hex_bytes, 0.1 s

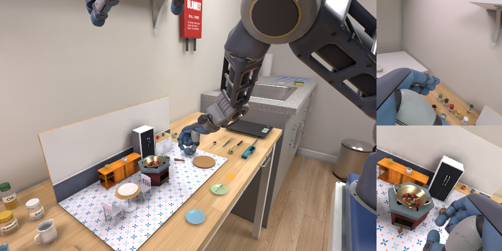R -11 326 600, -32 91 -25, -63 0 78, 4, tips 15 28 90, 15 51 92, 5 37 62, -8 34 56. L -56 -43 276, -49 51 71, 82 0 57, 81, tips 13 10 103, 18 -89 104, 3 -89 105, -11 -90 102. Camera 1244, 0 37 93, 100 -1 0

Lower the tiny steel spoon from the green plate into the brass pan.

72A73C8028417E2772F53800800800800800800800800800800800800800800800800800800000800800800800800800800800800800800800
